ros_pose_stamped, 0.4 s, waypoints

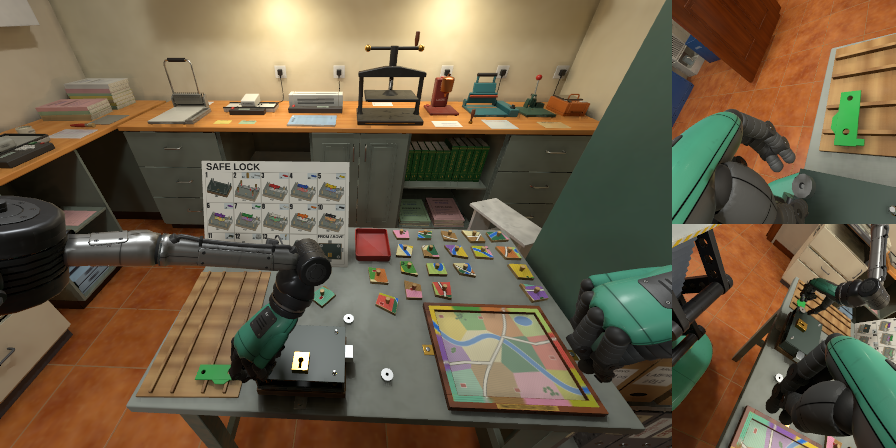R 296 -260 1082, 0 0 -100, -3 100 0, 0, tips 15 59 118, 22 44 122, 5 40 120, -10 42 57, -21 42 51. L 354 170 901, 0 0 -100, 69 -72 0, 35, tips 15 -22 125, 24 -72 125, 6 -72 125, -10 -40 66, -21 -39 59. Base. Head 6 34. Camera 110 10 1398, 80 9 -60, 11 -99 -1
right_pose: {position: {x: 0.2959, y: -0.2602, z: 1.0820}, orientation: {x: 0.013, y: -1.000, z: 0.002, w: 0.000}}
right_gripper: {position: 0.0000}
right_thumb: {thumb_x: 0.0147, thumb_y: 0.0592, thumb_z: 0.1181}
right_index: {index_x: 0.0216, index_y: 0.0439, index_z: 0.1225}
right_middle: {middle_x: 0.0050, middle_y: 0.0405, middle_z: 0.1200}
right_ring: {ring_x: -0.0103, ring_y: 0.0422, ring_z: 0.0571}
right_little: {little_x: -0.0212, little_y: 0.0416, little_z: 0.0513}
left_pose: {position: {x: 0.3537, y: 0.1699, z: 0.9006}, orientation: {x: 0.929, y: 0.371, z: -0.001, w: 0.000}}
left_gripper: {position: 0.0346}
left_thumb: {thumb_x: 0.0154, thumb_y: -0.0222, thumb_z: 0.1246}
left_index: {index_x: 0.0237, index_y: -0.0718, index_z: 0.1250}
left_middle: {middle_x: 0.0063, middle_y: -0.0716, middle_z: 0.1254}
left_ring: {ring_x: -0.0099, ring_y: -0.0400, ring_z: 0.0657}
left_little: {little_x: -0.0214, little_y: -0.0392, little_z: 0.0592}
base: {forward: 0.0000, left: 0.0000, turn_left: 0.000}
head: {pan: 0.110, tilt: 0.591}

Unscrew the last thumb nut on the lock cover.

right_pose: {position: {x: 0.2959, y: -0.2603, z: 1.0821}, orientation: {x: 0.013, y: -1.000, z: 0.002, w: 0.000}}
right_thumb: {thumb_x: 0.0169, thumb_y: 0.0636, thumb_z: 0.1158}
right_index: {index_x: 0.0206, index_y: 0.0404, index_z: 0.1212}
right_middle: {middle_x: 0.0050, middle_y: 0.0410, middle_z: 0.1199}
right_ring: {ring_x: -0.0102, ring_y: 0.0422, ring_z: 0.0574}
right_little: {little_x: -0.0212, little_y: 0.0416, little_z: 0.0512}
left_pose: {position: {x: 0.3542, y: 0.1699, z: 0.8862}, orientation: {x: 0.953, y: 0.304, z: 0.000, w: 0.000}}
left_gripper: {position: 0.0341}
left_thumb: {thumb_x: 0.0153, thumb_y: -0.0221, thumb_z: 0.1246}
left_index: {index_x: 0.0237, index_y: -0.0719, index_z: 0.1250}
left_middle: {middle_x: 0.0063, middle_y: -0.0718, middle_z: 0.1254}
left_ring: {ring_x: -0.0100, ring_y: -0.0399, ring_z: 0.0656}
left_little: {little_x: -0.0208, little_y: -0.0393, little_z: 0.0585}
base: {forward: -0.0001, left: 0.0000, turn_left: 0.000}
